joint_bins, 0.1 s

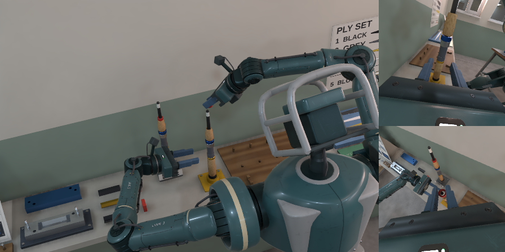R joints 125 11 -98 92 96 -52 -138, 488 124 347, 49 50 -71, 71 -70 0, 19. L joints 41 57 -46 85 -32 67 -89, 483 198 143, 7 -99 -14, -100 -7 0, 42. Torso joints 331. Base. Camera -699 475 1236, 76 -18 -62, -29 -95 -8

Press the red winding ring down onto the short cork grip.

128 126 127 127 127 129 130 22 128 128 128 128 128 128 128 96 128 128 128 128
